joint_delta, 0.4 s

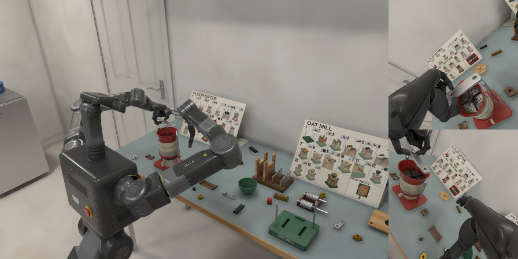R joints 116 30 -89 103 -97 73 -127, 489 -25 272, -2 1 -100, 91 42 -1, 96, tips 13 -27 114, 21 122 114, 4 122 115, -13 123 111, -29 119 91. L joints 114 57 -88 115 69 -80 60, 511 232 275, 14 2 -99, -99 -2 -14, 10, tips 17 -28 107, 18 -63 109, 6 -45 62, -10 -43 56, -22 -42 51. Torso joints 260. Base. Camera -407 -965 991, 61 64 -46, 70 -71 -6

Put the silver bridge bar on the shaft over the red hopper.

R500500500501500500500500t502499499i500500499m500500500r500500500l500500500 L476482493478474523505490t499495498i503514491m500501501r500501500l500500500 B500500500
